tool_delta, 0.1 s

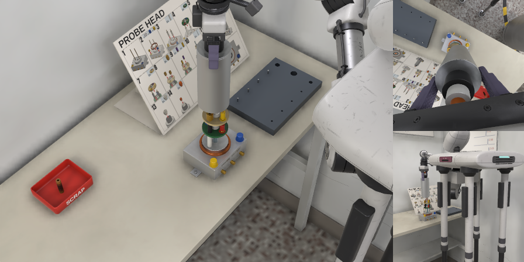R 26 869 988, 0 100 0, -2 0 -100, 77. Base. Camera 1258, -1 76 65, 100 1 0

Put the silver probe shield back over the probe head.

R505486514500500495494 B500500500
